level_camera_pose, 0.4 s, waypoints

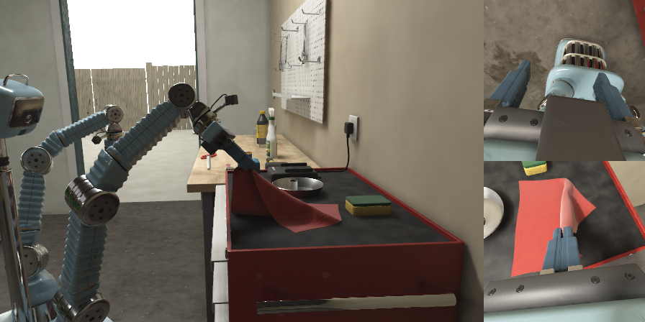R 11 185 878, 70 67 -24, -15 -18 -97, 2. L -504 324 1459, 0 100 0, 74 0 -67, 94. Camera 1274, 0 20 98, 100 2 0
R503546470570567476485482403002 L374581615500600500574500433094

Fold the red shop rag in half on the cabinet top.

R503552476569567471483476404000
